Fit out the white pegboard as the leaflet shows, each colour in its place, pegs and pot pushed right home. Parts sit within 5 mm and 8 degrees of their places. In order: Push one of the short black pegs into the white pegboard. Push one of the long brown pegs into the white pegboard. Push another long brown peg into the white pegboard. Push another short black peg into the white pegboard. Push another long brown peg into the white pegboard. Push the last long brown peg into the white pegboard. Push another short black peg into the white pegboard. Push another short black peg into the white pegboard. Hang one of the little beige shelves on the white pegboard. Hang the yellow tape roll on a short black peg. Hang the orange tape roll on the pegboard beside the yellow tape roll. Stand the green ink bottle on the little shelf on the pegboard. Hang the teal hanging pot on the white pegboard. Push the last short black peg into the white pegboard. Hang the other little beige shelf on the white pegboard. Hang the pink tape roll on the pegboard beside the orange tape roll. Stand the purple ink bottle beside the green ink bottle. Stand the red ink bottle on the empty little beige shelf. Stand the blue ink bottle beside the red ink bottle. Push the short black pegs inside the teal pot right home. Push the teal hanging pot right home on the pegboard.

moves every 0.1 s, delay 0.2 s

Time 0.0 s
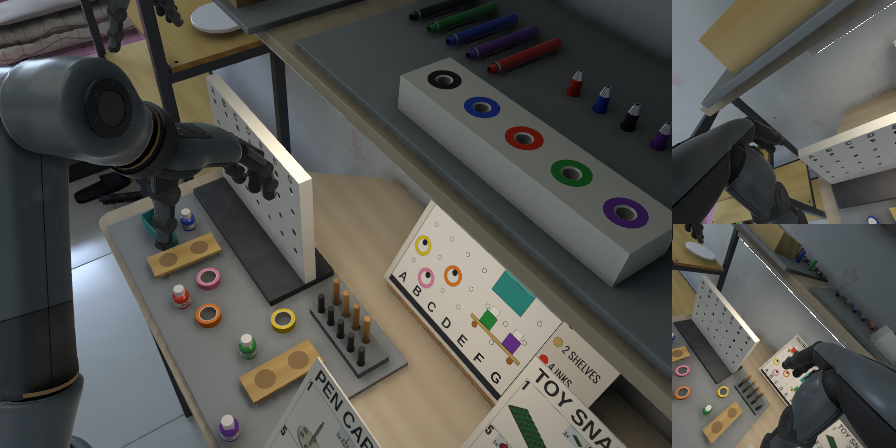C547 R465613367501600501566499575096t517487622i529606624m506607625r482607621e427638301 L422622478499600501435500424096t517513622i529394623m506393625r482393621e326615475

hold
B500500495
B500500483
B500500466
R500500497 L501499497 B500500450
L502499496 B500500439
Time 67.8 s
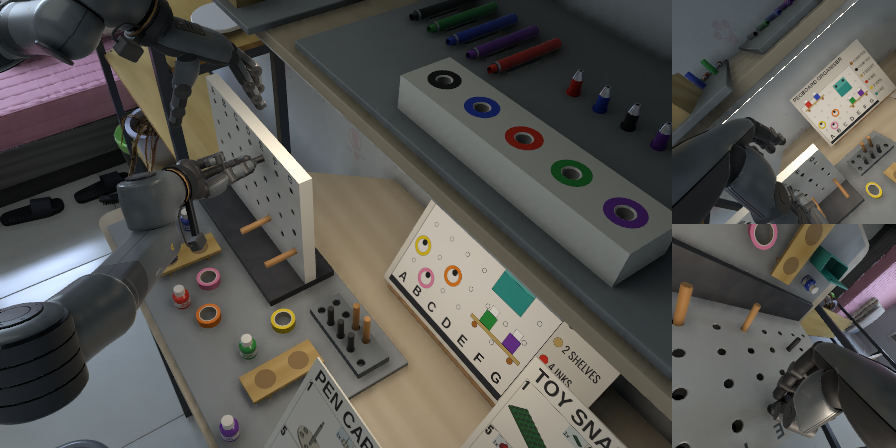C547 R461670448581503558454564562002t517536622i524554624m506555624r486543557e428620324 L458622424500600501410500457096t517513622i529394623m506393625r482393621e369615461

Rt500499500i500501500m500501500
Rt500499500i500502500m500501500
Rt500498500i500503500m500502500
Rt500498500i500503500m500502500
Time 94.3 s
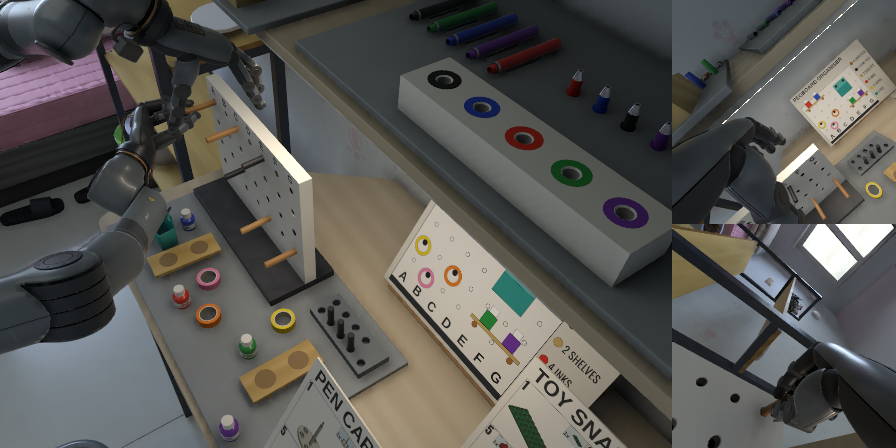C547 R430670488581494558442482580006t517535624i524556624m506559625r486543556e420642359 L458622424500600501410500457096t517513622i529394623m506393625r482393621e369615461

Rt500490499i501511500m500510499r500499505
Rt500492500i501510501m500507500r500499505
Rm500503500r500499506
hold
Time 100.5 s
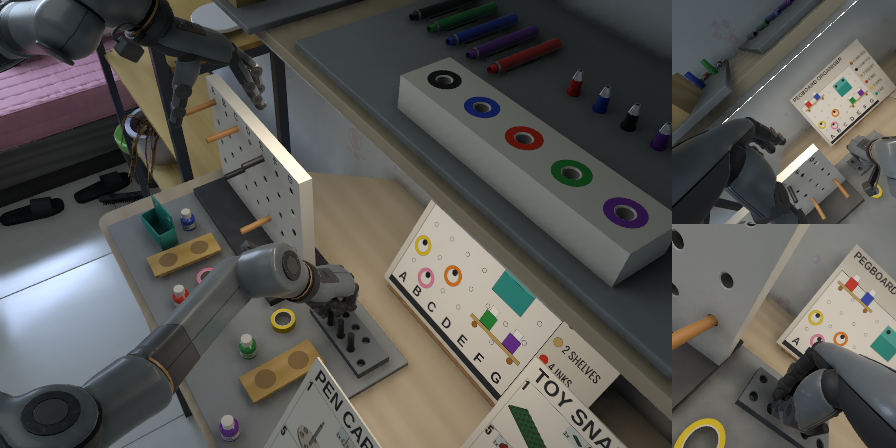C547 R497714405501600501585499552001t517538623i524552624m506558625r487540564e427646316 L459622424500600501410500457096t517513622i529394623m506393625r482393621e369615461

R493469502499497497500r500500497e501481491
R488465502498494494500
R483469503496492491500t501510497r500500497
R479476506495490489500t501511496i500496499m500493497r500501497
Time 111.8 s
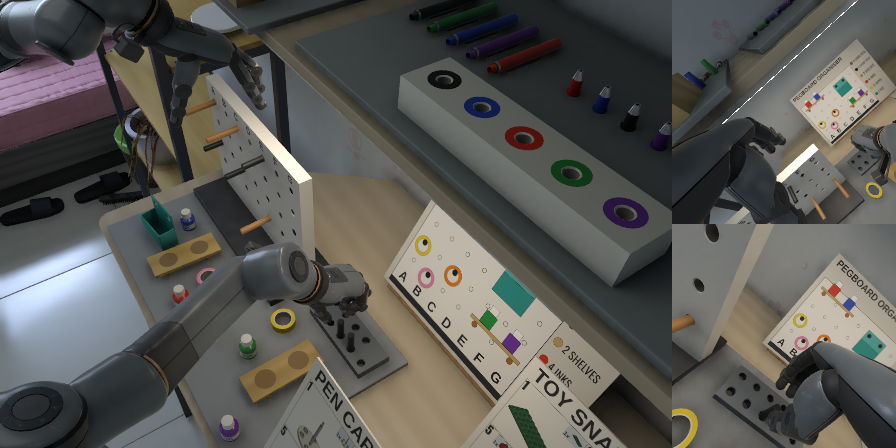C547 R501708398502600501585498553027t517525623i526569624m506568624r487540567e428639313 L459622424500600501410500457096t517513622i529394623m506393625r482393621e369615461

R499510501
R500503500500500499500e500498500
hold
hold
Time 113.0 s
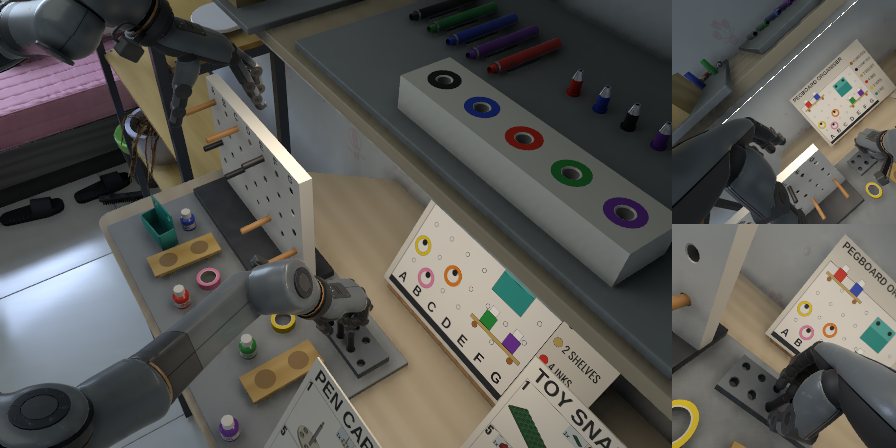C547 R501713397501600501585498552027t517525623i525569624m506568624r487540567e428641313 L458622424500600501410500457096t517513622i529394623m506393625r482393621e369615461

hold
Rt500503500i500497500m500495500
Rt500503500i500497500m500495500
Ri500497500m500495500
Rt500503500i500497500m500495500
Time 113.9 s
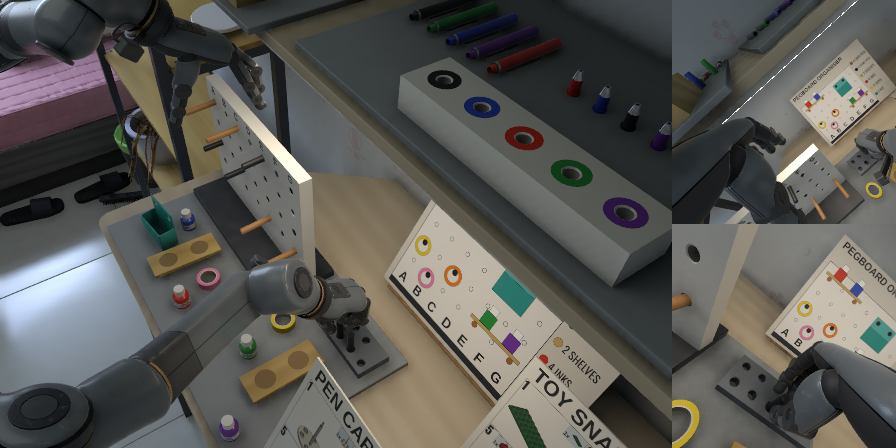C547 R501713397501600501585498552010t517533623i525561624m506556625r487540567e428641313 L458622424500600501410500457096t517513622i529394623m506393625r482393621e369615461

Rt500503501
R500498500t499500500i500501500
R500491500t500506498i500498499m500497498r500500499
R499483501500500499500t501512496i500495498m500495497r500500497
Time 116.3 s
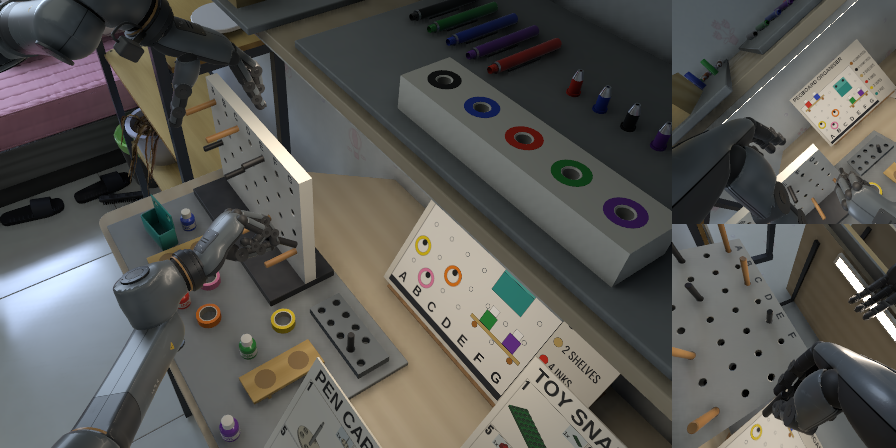C547 R470680419579549536519424563000t516538622i525559625m506546622r487542557e420658299 L458622424500600501410500457096t517513622i529394623m506393625r482393621e369615461

R484488513504494483500t503509497i499491497m500498499r500501500
R487490513504494484500t503511497i499490497
R489492513504494484500m500497498
R490492513504494483500t502507498i499492497m500499500
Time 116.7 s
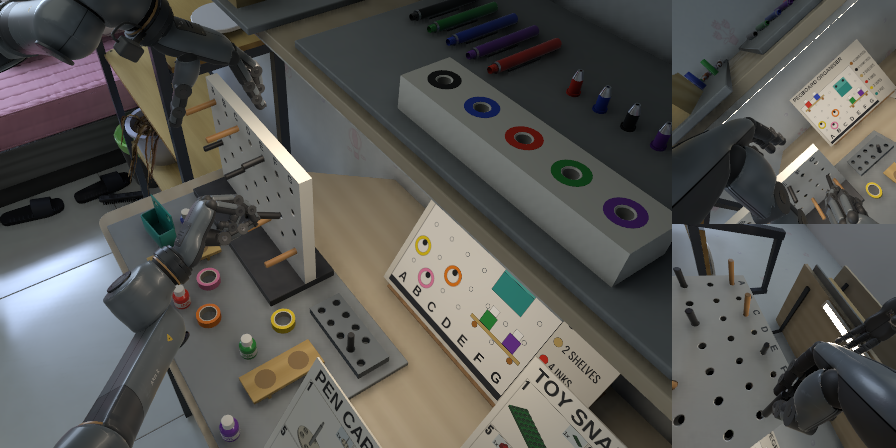C547 R462674425585526545493419559000t517538622i525559625m506546622r486543557e420660302 L458622424500600501410500457096t517513622i529394623m506393625r482393621e369615461

R492494511504494484500
R496495510503495486500
R500496509502496490500
R502497508502497493500
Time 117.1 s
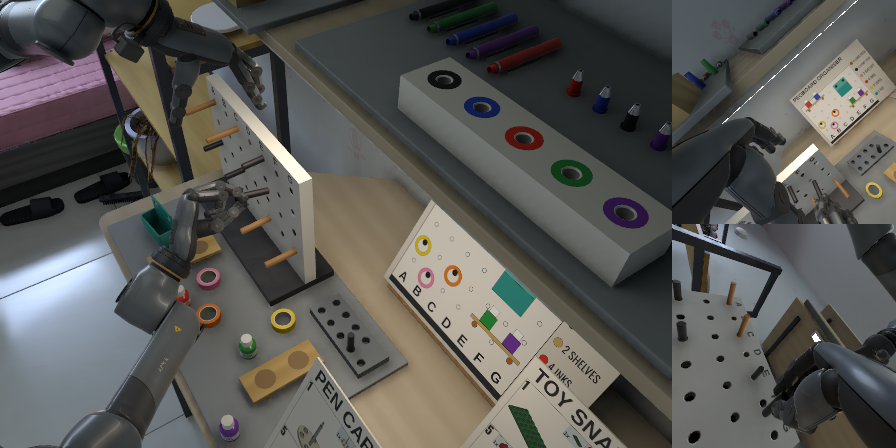C547 R458670431585502553469421553000t517537623i525559625m506546623r486543557e422660308 L458622424500600501410500457096t517513622i529394623m506393625r482393621e369615461

hold
R501500501
hold
hold
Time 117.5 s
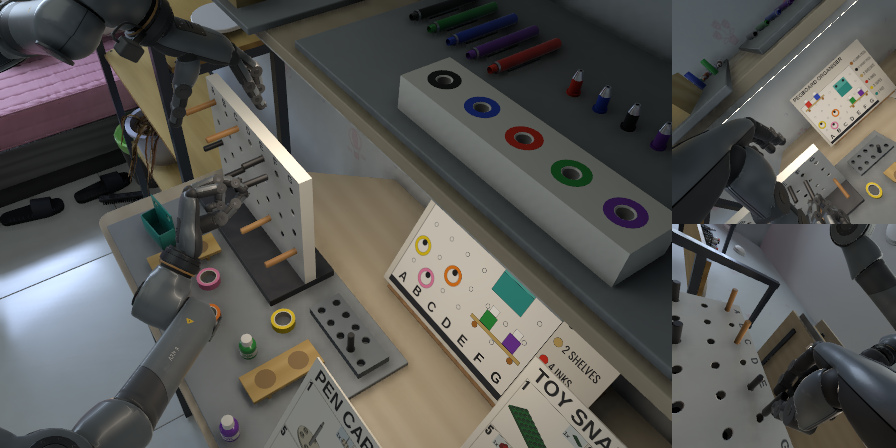C547 R459669434583494556460423550000t517537623i525559625m506546623r486543557e422660310 L459622424500600501410500457096t517513622i529394623m506393625r482393621e369615461

R503498500499498502500
R507497500498496503500
R509497501497495503500
R508498501498495503500
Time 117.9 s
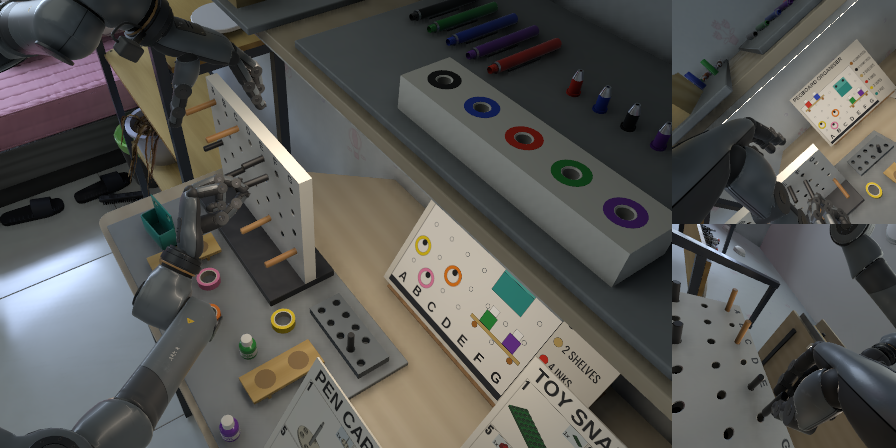C547 R460669434582496558461422550000t517537623i525559625m506546623r486543557e423658310 L458622424500600501410500457096t517513622i529394623m506393625r482393621e369615461

R508499502499497502500
R507499503499499501500
R506500504
R506499504
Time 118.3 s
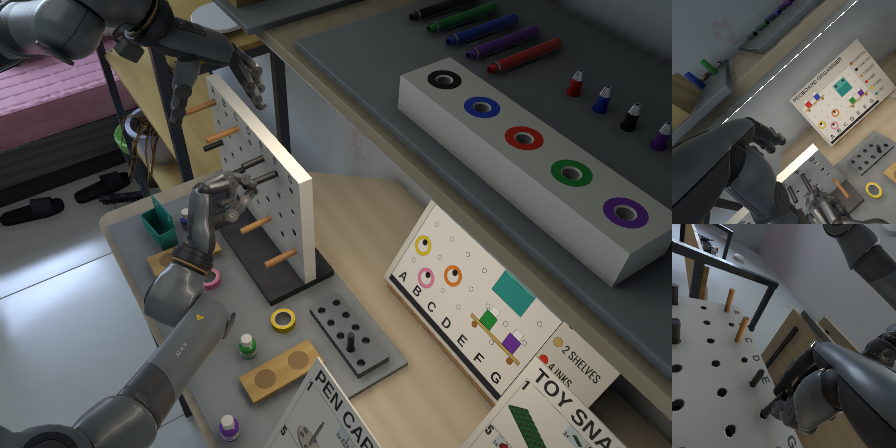C547 R463668435578500562461422549000t517537623i525559625m506546623r486543557e424655310 L458622424500600501410500457096t517513622i529394623m506393625r482393621e369615461

R504499503
hold
hold
R502500501
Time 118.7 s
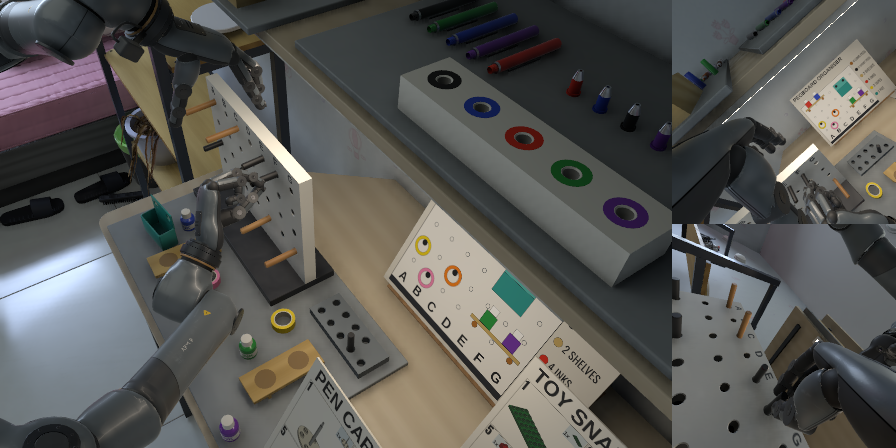C547 R466668436578500562461423550000t517537623i525559625m506546623r486543557e424655311 L459622424500600501410500457096t517513622i529394623m506393625r482393621e369615461

R504500503
R505499504
R505500503
hold
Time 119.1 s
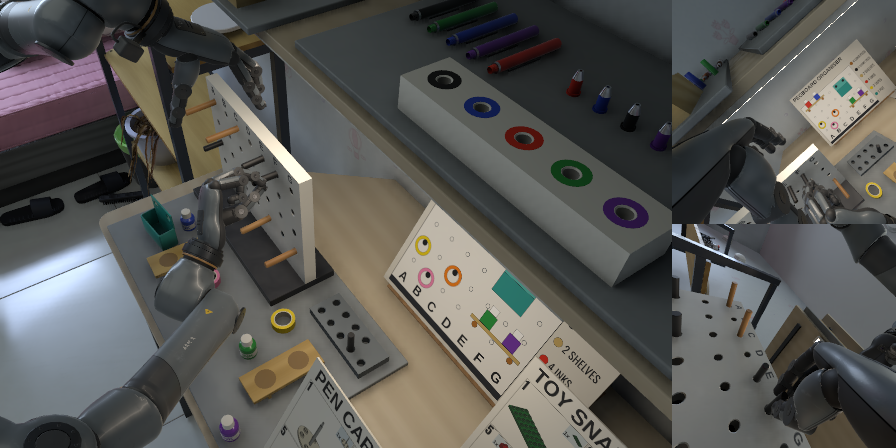C547 R466668437578500562461423550000t517537623i525559625m506546623r486543557e425655312 L458622424500600501410500457096t517513622i529394623m506393625r482393621e369615461

Rt502509497i499492497m500499499
Rt502510497i499491497m500498499
Rt502509497i499492497m500499499
Rt502510497i499491497m500498499
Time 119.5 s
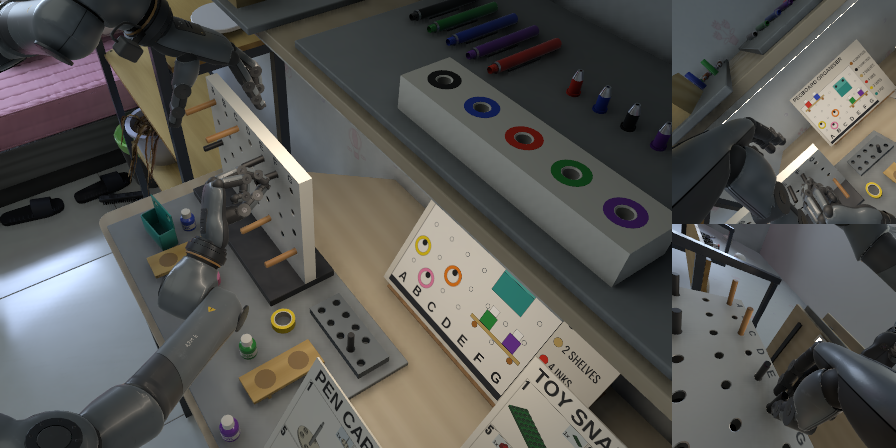C547 R467668437578500562461423550000t517537623i525558624m506546622r486543557e425655313 L458622424500600501410500457096t517513622i529394623m506393625r482393621e369615461

Lr500502500
Lr502520501
Lr504551488
Lr505563459
Lr503545449
hold
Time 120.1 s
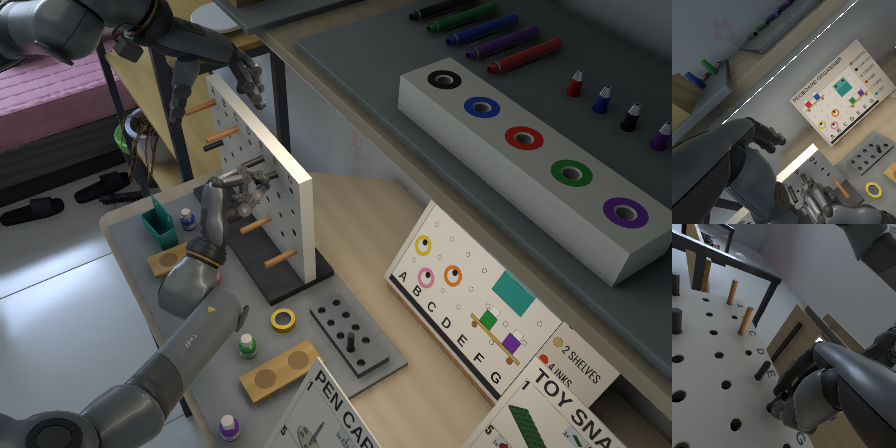C547 R467668437578500562461423550000t517537623i525558624m506546622r486543557e425655313 L458622424500600501410500457096t517513622i529394623m506393625r485430617e369615461

hold
Lr500500494
Rt501508498i499493498 Lt500498501i500502501m500503500r500499496
Rt500503499i500498499m500500499 Lt500496501i500504501m500505500
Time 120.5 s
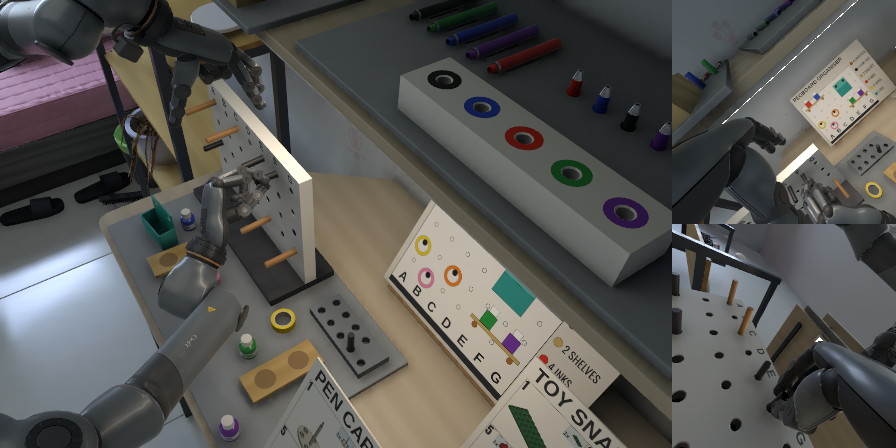C547 R467668437578500562461423550000t517537623i525558624m506546622r486543557e425655313 L458622424500600501410500457096t517513622i529394623m506393625r487461571e369615461

Rt500499500i500501500m500501500 Lm500505500
Rt500499500i500501500m500502500 Lt500496501i500504500m500504500
Rt500498500i500502500m500502500 Lt500494502i500502501m500501501r500500499
Rt500498500i500502500m500503500 Lt500498501i500501500m500502500
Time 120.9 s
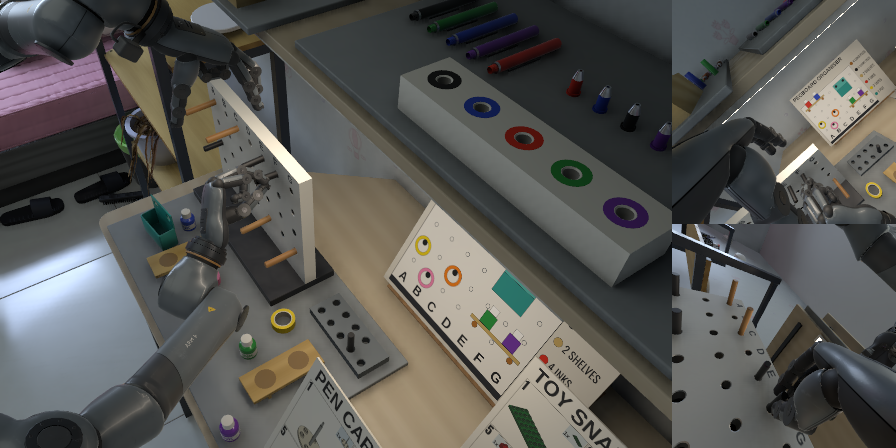C547 R468668437578500562461423550001t517536623i525560625m506546622r486543557e425655313 L458622424500600501410500457094t517509623i529398625m506398625r487460567e369615461

Rt500494500i501506500m500508501r500499501 Li500501500m500501500
Rt500489500i501510500m500518502r500499505 Li500501500
Rt500492500i501507500 Li500499499
Ri500503500m500513502r500499505
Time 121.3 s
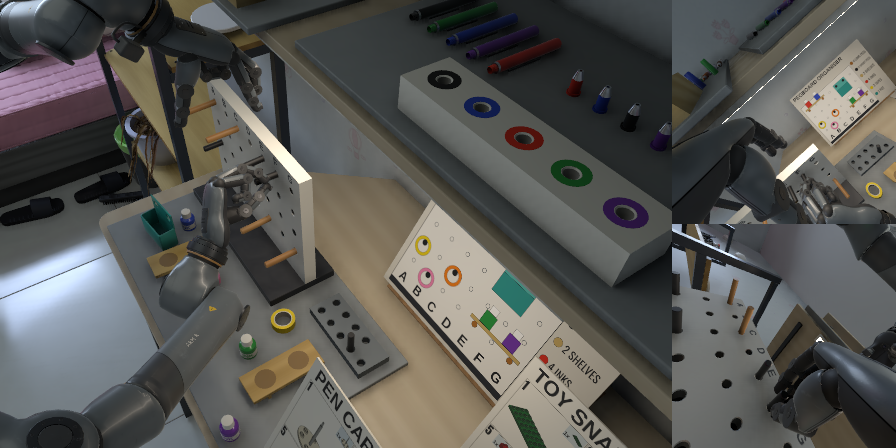C547 R468668437578500562461423550009t517532623i525564625m506552622r486543557e425655313 L458622424500600501410500457088t517506624i528403626m506400625r487460566e369615461

Rm500506501r500499505 Li500496498
hold
R498500499r500499503
R490500494r500499502
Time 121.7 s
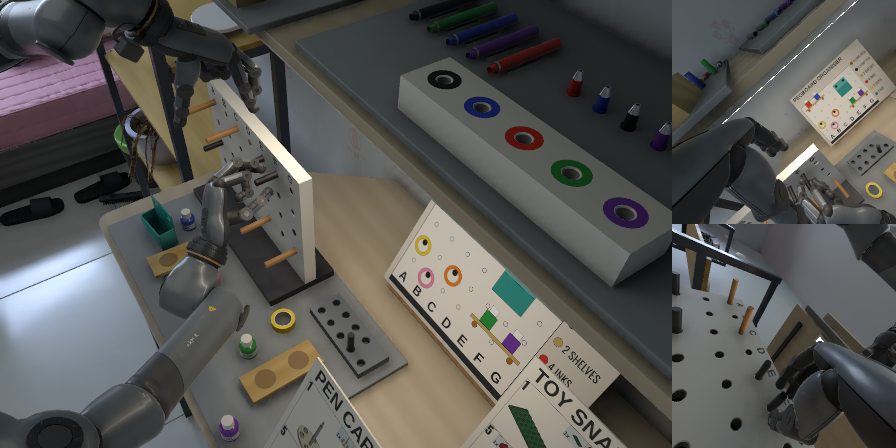C547 R468668437578500562461423550026t517526623i526569625m506567625r487541563e425655313 L459622424500600501410500457088t517507624i528405627m506400625r487460566e369615461

R483500488e498499487 L500501499
R481501482500502500500e497498482 L501509496500501500500
R483502477500504500500 L502519491500503500500
R486506468500507500500 L504528488500507500500
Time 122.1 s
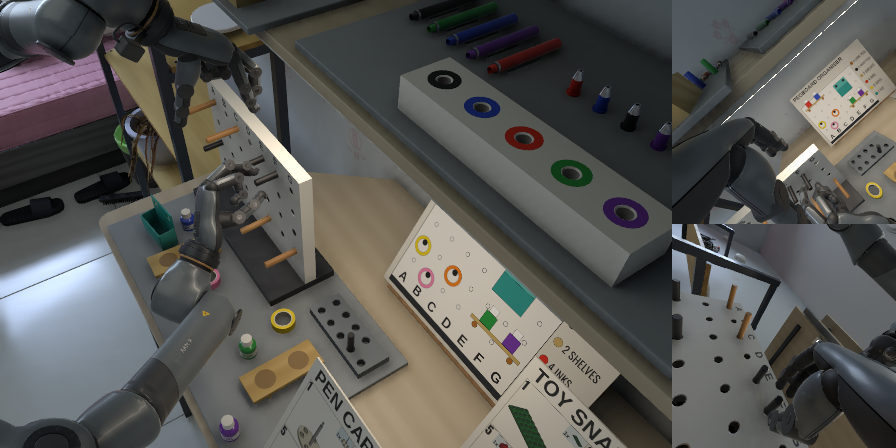C547 R463668434579500562461423550027t517525623i526569625m506568625r487540567e424654308 L459623424500600501410500457088t517507624i528404627m506400625r487460566e369616461

R488508459501509500500 L506534485500511500500
R490511452501509500500 L508538482500515500500
R492511449500509499500 L508540481500518500500
R494511448500509499500 L507542481500519500500
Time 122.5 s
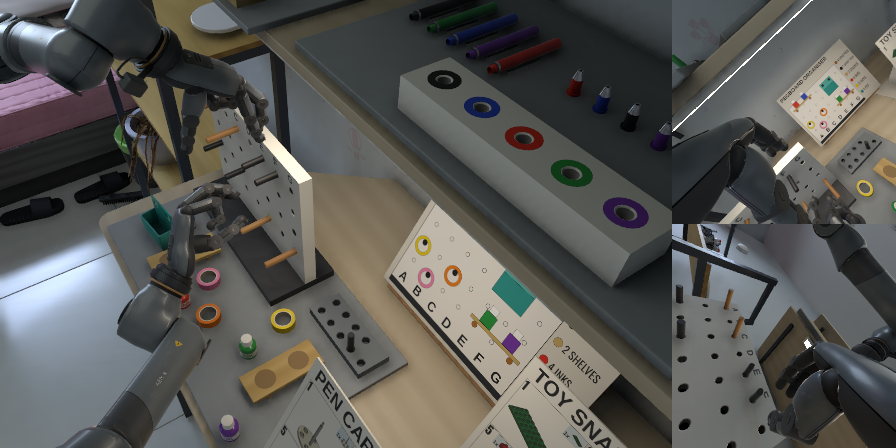C547 R457671418585501553468422554027t517525623i526569625m506568625r487540567e419656294 L461636418500600501405500469088t517507624i528404627m506400625r487460566e370624462

R495510449501509499500e485490471 L506542481500519500500
R495511450501509499500 L506542481499519500500
R495512449500509500500 L506543482499519499500
R495512448500509500500 L506544481500519499500e500519498
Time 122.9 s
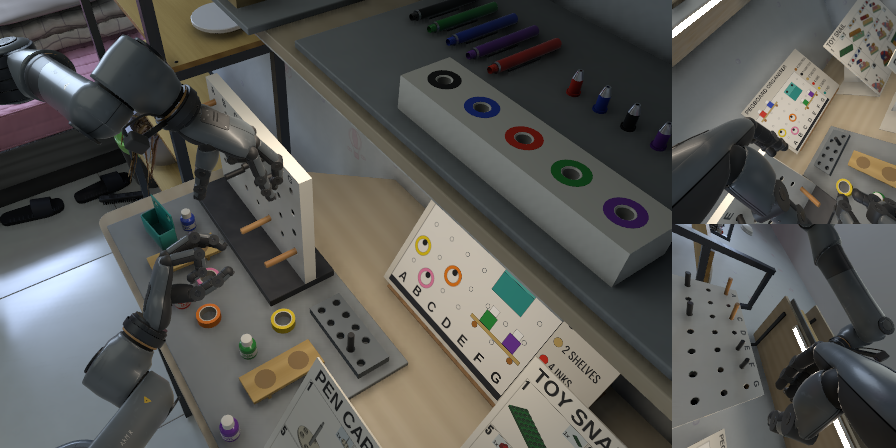C547 R454676395591500541474422558027t517525623i526569625m506568625r487540567e411652280 L464654410500600502400500497088t517507624i528404627m506400625r487460566e371634462

R495511448500509499500 L506542480500519500500
R496511452500508499500 L507541481499519500500
R496511457501507500500 L507542482499519500500
R497508467501504500500 L507540483500519500500
